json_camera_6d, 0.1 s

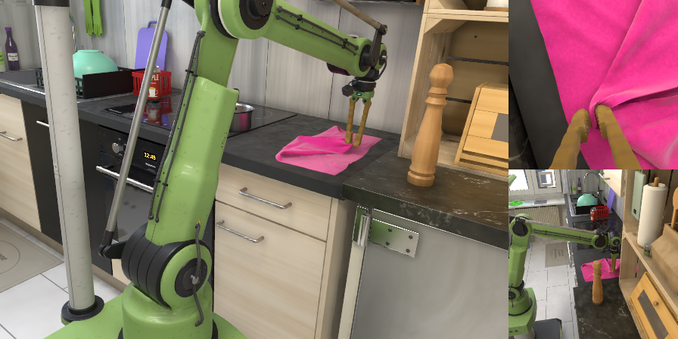R 302 -88 1289, -9 92 38, -80 -29 52, 8. Camera 1312, 5 -93 -36
{"arm": {"position": [0.302, -0.088, 1.289], "rotation": [-0.592, 0.260, -0.763, -0.802, -0.291, 0.522], "gripper": 0.008}}

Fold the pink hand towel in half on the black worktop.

{"arm": {"position": [0.309, -0.072, 1.289], "rotation": [-0.592, 0.258, -0.764, -0.804, -0.257, 0.536], "gripper": 0.008}}
